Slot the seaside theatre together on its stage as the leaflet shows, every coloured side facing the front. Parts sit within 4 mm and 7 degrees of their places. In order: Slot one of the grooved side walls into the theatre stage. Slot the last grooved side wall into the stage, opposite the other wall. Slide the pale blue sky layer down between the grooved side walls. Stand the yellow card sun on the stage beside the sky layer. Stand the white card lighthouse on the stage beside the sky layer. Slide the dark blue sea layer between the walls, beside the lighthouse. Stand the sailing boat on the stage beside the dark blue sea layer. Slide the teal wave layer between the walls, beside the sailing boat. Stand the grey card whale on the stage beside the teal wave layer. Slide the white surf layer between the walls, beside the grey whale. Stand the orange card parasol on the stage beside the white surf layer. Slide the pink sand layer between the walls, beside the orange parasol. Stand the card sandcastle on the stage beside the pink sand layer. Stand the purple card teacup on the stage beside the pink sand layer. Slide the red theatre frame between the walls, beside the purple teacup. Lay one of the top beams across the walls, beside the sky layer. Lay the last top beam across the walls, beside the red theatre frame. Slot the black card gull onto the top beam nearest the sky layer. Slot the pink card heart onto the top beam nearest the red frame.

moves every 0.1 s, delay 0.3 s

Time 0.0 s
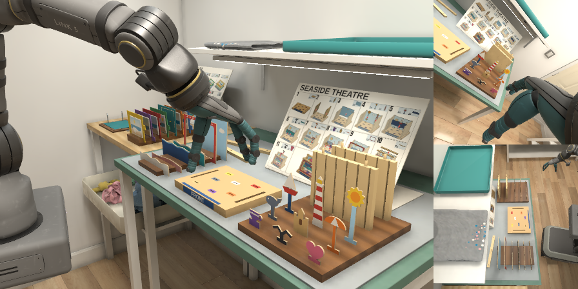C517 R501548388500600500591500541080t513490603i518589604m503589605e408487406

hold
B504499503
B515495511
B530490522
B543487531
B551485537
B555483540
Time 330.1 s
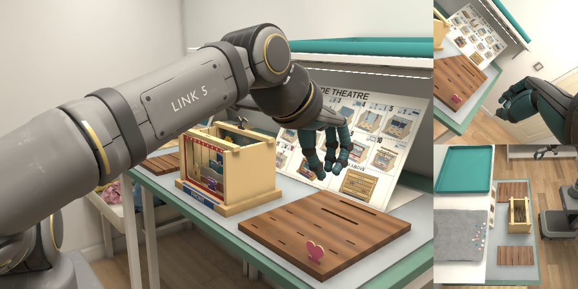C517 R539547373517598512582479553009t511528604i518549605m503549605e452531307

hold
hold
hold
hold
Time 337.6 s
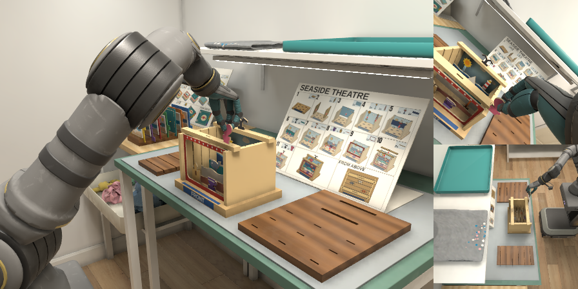C517 R503551462503599514581489557000t513536604i517546606m503547605e477513357

R486502536503500502500
R490504527
R494507516502500501500
R498510508
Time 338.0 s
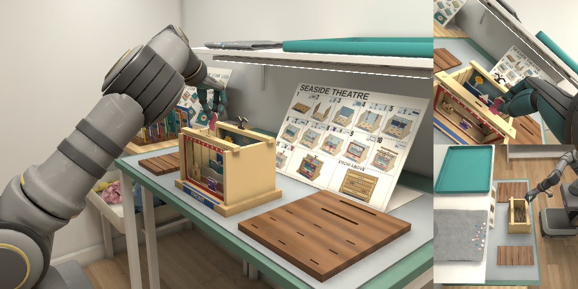C517 R495549479499599517582491557000t513536604i517546606m503547605e476517375

R500512502
R501511500
hold
hold
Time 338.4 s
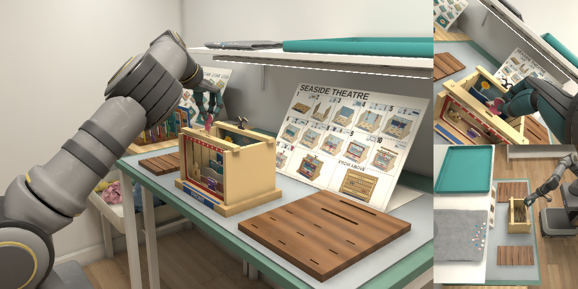C517 R493552485498598519582491557000t513536604i517546606m503547605e475520381

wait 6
R500499499
hold
R500500499
R500501499
R501502499
R501502498
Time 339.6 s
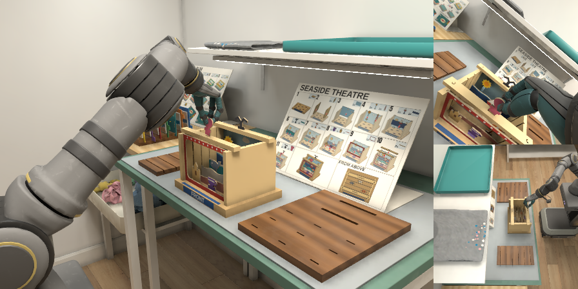C517 R493555485498598519582491557000t513536604i517546606m503547605e475520381

R502502498
R501502499498500499500
R500502501495500497500
R499504503493500496500
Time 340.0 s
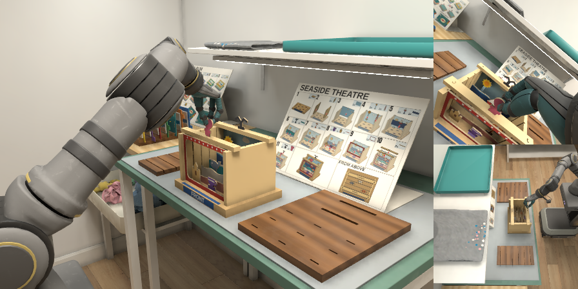C517 R493555485498598519582491557000t513536604i517546606m503547605e476520381

R498504503492499495500
R498505503493500495500
R498504502495500496500
R499503501497500498500
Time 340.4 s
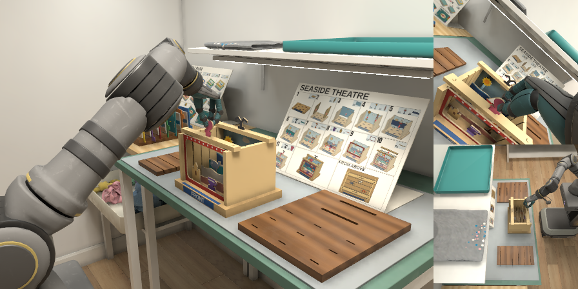C517 R493556485501599514581491557000t513536604i517546606m503547605e474520383

hold
hold
Rt499497500i500501500m500502500
Rt498490500i500502500m500504500
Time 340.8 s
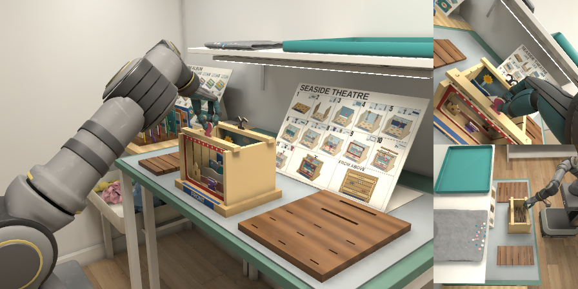C517 R492558486505600507581491558000t513536604i517546606m503547605e472522387

Rt499488499i500503500m500506500
Rt499488499i500502500m500503500
Rt500497500i500501500m500499500
Rt500502501i501500500
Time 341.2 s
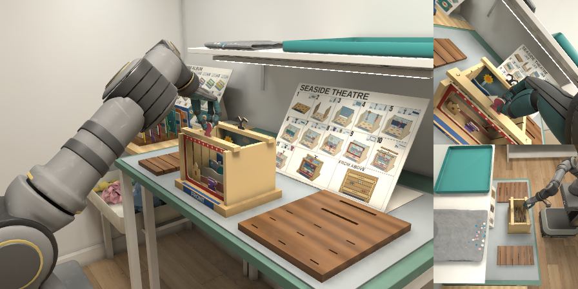C517 R492558486505600507581492558003t512533604i517548606m503549605e472522387

Rt500505501m501497501
hold
hold
hold
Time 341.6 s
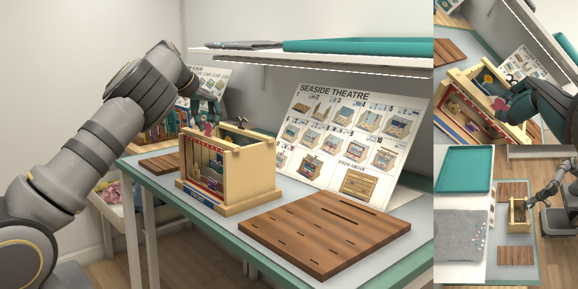C517 R492558486505600507581492558013t511524604i517549606m503551605e472522387

hold
hold
hold
hold
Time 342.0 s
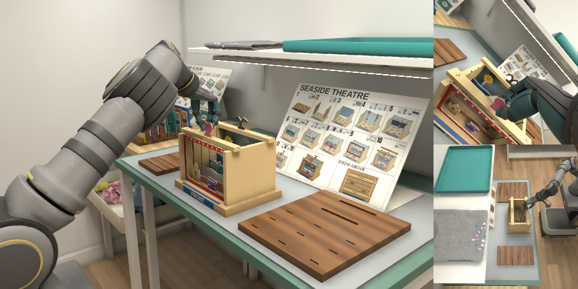C517 R492558486505600507581492558008t511528605i518549606m504549606e472522387

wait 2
R500490498t502496500i500505500m500506500
R499482496t502490500i500511500m500511500
R490479487501500498500t501485500i500516500m500516500e498488488
R481483477502500495500t500483500i500518500m500517500e498480476
R474488469503500493500t500482500i500518500m500517500e496474466
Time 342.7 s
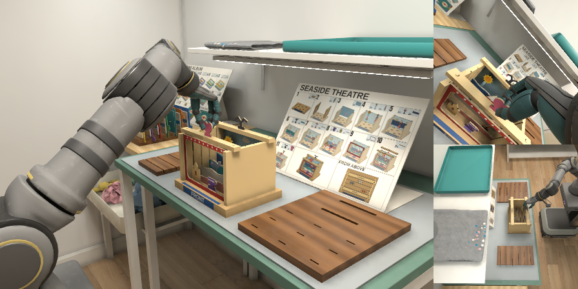C517 R492557486505600507581492558012t512527605i518551606m504552606e472522387

R472491466504500493500t500484500i500515500m500515500e491472464
R474494468503501494500e489475468
R477496472502501495500e488480473
R482497478501501497500
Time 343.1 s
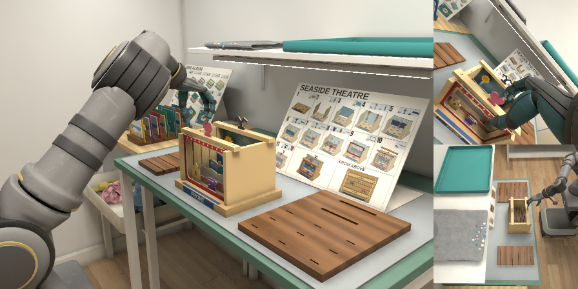C517 R486551479511599510580485558053t513507605i518573606m504572606e471516380

R487498484501500498500
R493498490
R497499495500500499500
hold
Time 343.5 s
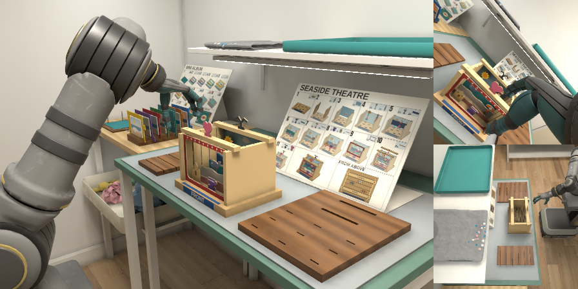C517 R478549470517598513579478557068t512499605i518579606m504579606e467508370

hold
hold
hold
hold
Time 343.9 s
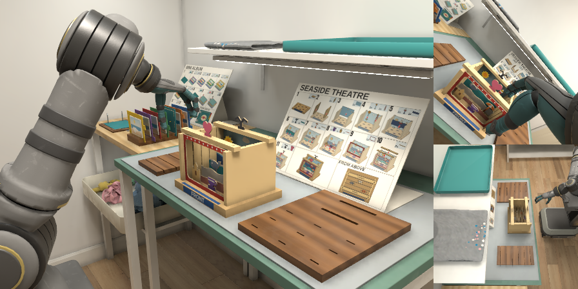C517 R476549468518597513579477557068t512499605i518579606m504579606e465506368

hold
hold
hold
hold
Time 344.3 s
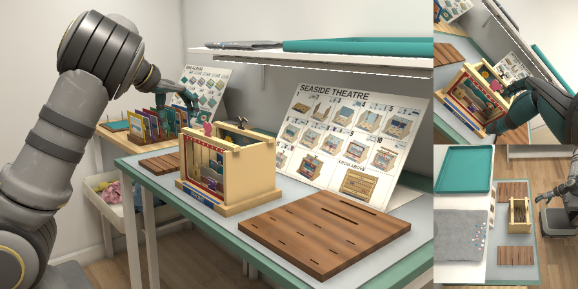C517 R476549468518597513579477557068t512499605i518579606m504579606e465506368

hold
hold
hold
hold
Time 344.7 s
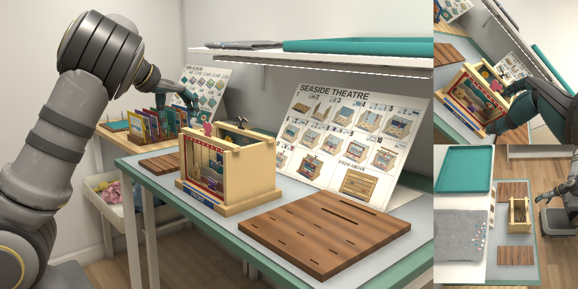C517 R476549468518597513579477557068t512499605i518579606m504579606e465506368

done
